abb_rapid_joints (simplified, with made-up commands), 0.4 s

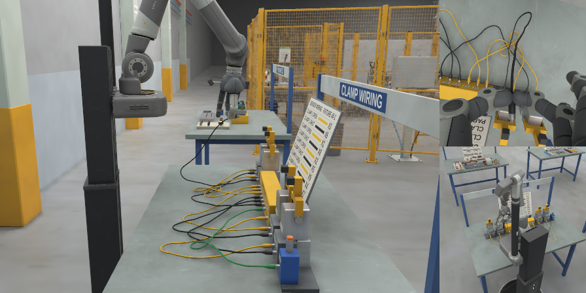R joints 0 12 -13 132 -6 48 -118, 413 -64 1158, -8 4 -100, 4 100 4, 0, tips 0 -12 157, 30 95 176, 0 9 160, -30 95 176. Torso joints 972. Base. Camera 60 -1640 1409, 19 96 -22, 98 -19 0
MoveAbsJ [-0.4,12.5,-12.7,131.7,-6.2,48.3,-117.6], v10, fine, tool0;
g_MoveTo 0.0;
Set_thumb [0.0,-12.4,157.3];
Set_index [30.3,95.2,175.8];
Set_middle [0.0,8.7,159.8];
Set_ring [-30.3,94.6,175.9];
Set_torso [972.2];
Set_base [0.0,0.0,0.0];

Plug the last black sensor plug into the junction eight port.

MoveAbsJ [9.7,20.0,-18.7,128.7,-2.5,45.8,-130.8], v300, fine, tool0;
Set_thumb [0.0,-8.8,155.4];
Set_index [30.3,95.5,176.1];
Set_middle [0.0,1.7,155.8];
Set_ring [-30.3,94.5,175.9];
